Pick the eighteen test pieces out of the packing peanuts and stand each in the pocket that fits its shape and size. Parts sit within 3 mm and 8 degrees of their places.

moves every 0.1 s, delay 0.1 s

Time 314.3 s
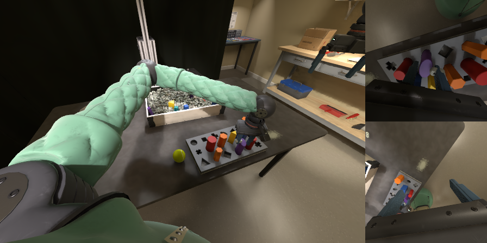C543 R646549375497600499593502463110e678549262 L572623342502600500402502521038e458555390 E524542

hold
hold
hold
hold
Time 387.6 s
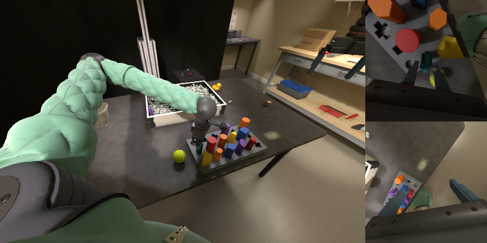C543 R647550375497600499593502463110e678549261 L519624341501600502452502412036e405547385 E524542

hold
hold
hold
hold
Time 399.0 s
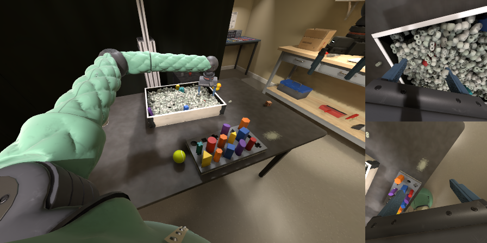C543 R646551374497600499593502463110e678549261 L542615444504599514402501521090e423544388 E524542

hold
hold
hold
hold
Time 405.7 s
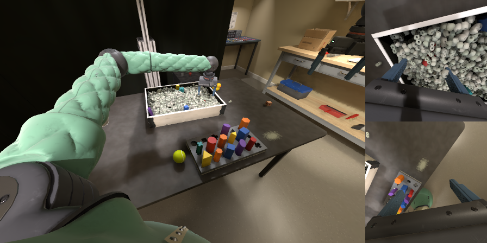C543 R646550374497600499593502463110e678549261 L542615444504599514402501521090e423544388 E524542

hold
hold
hold
hold
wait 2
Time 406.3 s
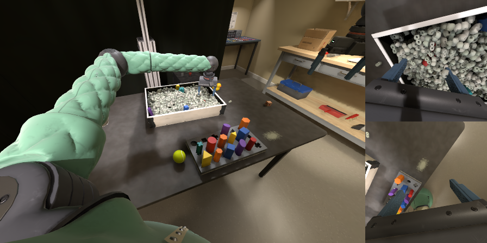C543 R646550374497600499593502463110e678549261 L542615444504599514402501521090e423544388 E524542

hold
hold
L500500495499497500460
L501501491498493500460
L504503487495486499460
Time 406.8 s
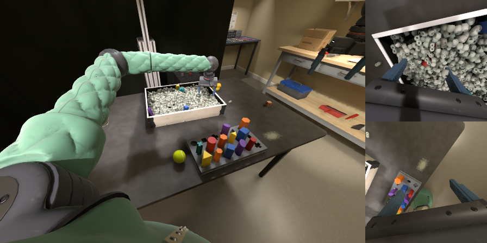C543 R646550374497600499593502463110e678549261 L542615443504599513402501518086e423544388 E524542

L505503486493480499460
L505504485492477499460e516508503
L505504485492478500465e517507503
L504503486494483500500e513506502
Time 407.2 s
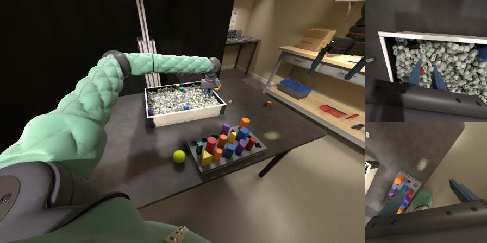C543 R646551374497600499593502463110e678549261 L544617437502600505401503490014e425546389 E524542

L503504488496489500500
L501509494
L500516497
L498522500
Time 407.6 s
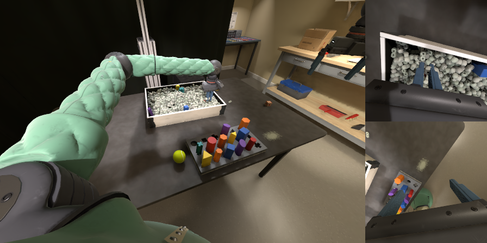C543 R646551374497600499593502463110e678549261 L545621434502600500403502476012e427547389 E524542

L498526500
L498526501e511517502
L498521504e511514502
L496514510e512511502
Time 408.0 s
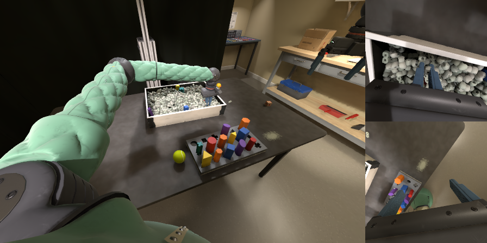C543 R646551374497600499593502463110e678550260 L545632434502600500403502477012e428553389 E524542

L494508517
L493501521
L491499522
L491499522
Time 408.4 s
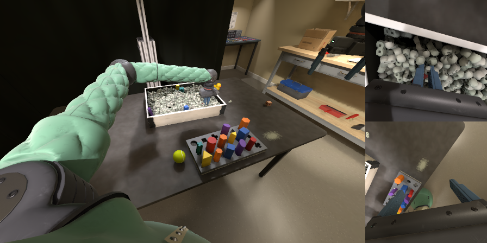C543 R646550374497600499593502463110e678549260 L543635441502600500403502477012e429554390 E524542

L492499522
L493499522
L493499522
L493499522e517505502
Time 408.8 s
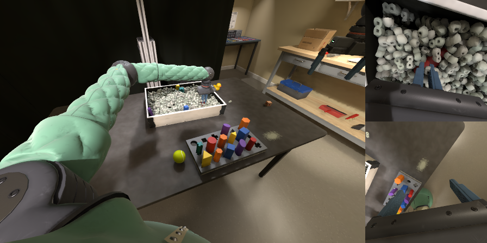C543 R646550374497600499593502463110e678549260 L540635451502600500403502477012e430556390 E524542

L493498521
L493494520
L494490518
L495484512
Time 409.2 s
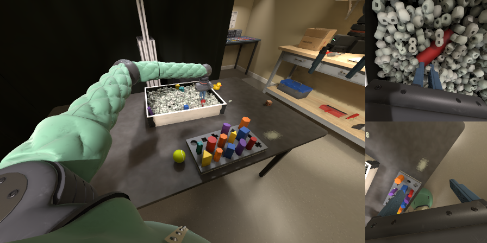C543 R646549374497600499593502463110e678549261 L537633460502600500403502477012e432555390 E524542

L497479505501500500519
L498474501e510491501
L499472497501500501540
L505472487504500501540
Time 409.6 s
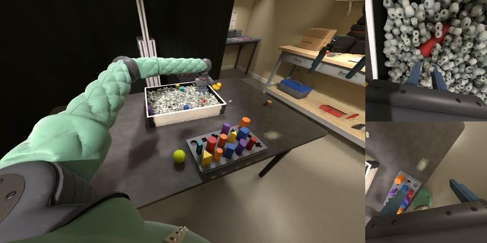C543 R646550374497600499593502463110e678549260 L537625462502600501403502477037e433552390 E524542

L513473475507500502540
L518479466508500503524
L519486462508500503500
L514492469506500502500e511493501
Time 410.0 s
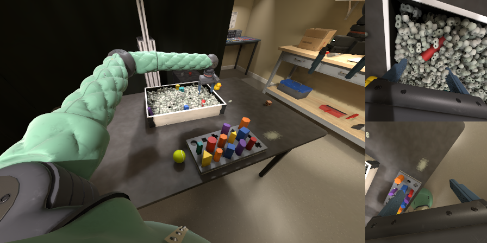C543 R646550374497600499593502463110e678549261 L542615452499599510403501477090e431545389 E524542

L510494479
L505496489501500500500
hold
hold
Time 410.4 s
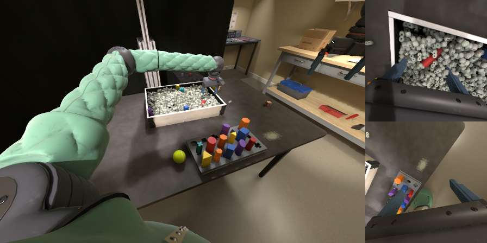C543 R646551374497600499593502463110e678549261 L546615444497599515403501477090e431542390 E524542

hold
hold
hold
hold
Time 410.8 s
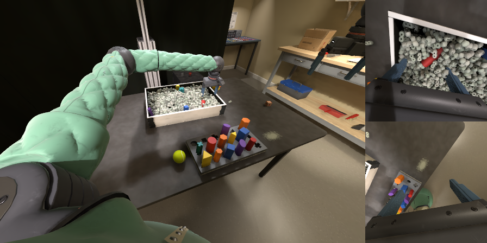C543 R646551374497600499593502463110e678549260 L546615444497599515403501477090e431542389 E524542

hold
hold
hold
hold
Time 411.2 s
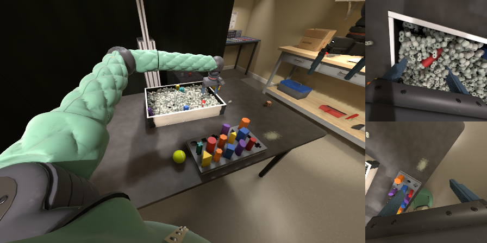C543 R646551374497600499593502463110e678549260 L546615444497599515403501477090e431542389 E524542

hold
hold
hold
hold
